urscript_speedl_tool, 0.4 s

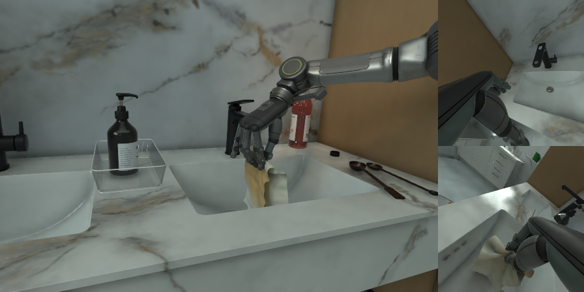R 114 211 677, 1 100 -4, -86 -1 -50, 0, tips 17 46 148, 26 60 150, 5 60 148, -15 57 145, -33 105 130. L -361 -130 287, 0 100 0, 91 0 -41, 114, tips 18 13 147, 25 -124 148, 5 -124 149, -15 -125 145, -33 -123 122. Camera 1085, 1 25 97, 100 -4 0

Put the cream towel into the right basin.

speedl(in_tool([-0.005, -0.024, 0.201, 0.00, 0.00, 0.00]), a=5) # right
rq_move(255) # right
set_thumb([0.000, 0.000, 0.000]) # right
set_index([0.000, 0.000, 0.000]) # right
set_middle([0.000, 0.000, 0.000]) # right
set_ring([0.000, 0.000, 0.000]) # right
set_little([0.000, 0.000, 0.000]) # right
speedl(in_tool([0.000, 0.000, 0.000, 0.00, 0.00, 0.00]), a=5) # left
rq_move(0) # left
set_thumb([0.000, 0.000, 0.000]) # left
set_index([0.000, 0.000, 0.000]) # left
set_middle([0.000, 0.000, 0.000]) # left
set_ring([0.000, 0.000, 0.000]) # left
set_little([0.000, 0.000, 0.000]) # left
